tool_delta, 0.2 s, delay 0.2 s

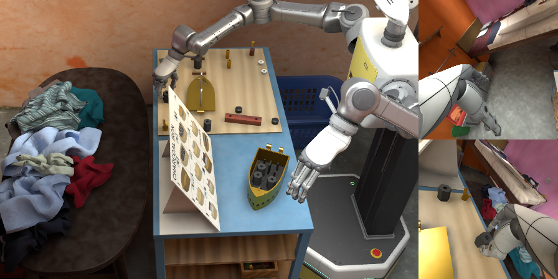R -120 1395 1645, 0 100 0, -73 0 -68, 21, tips 14 25 134, 16 77 136, 7 47 81, -11 43 71. L 271 979 853, 0 100 0, 72 0 70, 104, tips 9 10 133, 25 -112 135, 7 -113 135, -11 -113 131. Base. Camera 1446, 2 71 71, 100 -3 0

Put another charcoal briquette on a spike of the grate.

R500499500500500500492t501505500i500494500m500500500r500500500 L500500500 B500500500
